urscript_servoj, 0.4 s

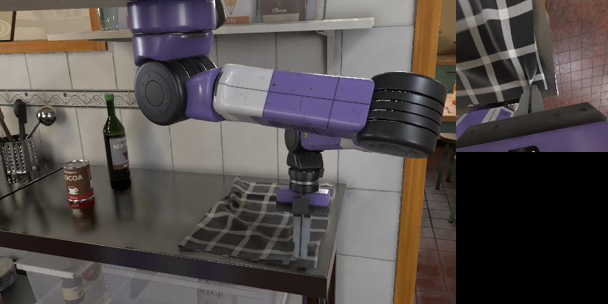R joints 63 89 -119 143 -108 80 -143, 553 -36 907, -12 -9 -99, 71 -71 -2, 3. Torso joints 480. Camera 56 -740 1416, 41 86 -30, 90 -44 -5
servoj([1.1020, 1.5591, -2.0737, 2.4908, -1.8806, 1.3932, -2.5007])
rq_move(249)
set_torso([0.480])

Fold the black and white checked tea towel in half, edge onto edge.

servoj([1.1029, 1.5476, -2.0787, 2.4873, -1.8927, 1.3999, -2.4998])
rq_move(186)
set_torso([0.478])
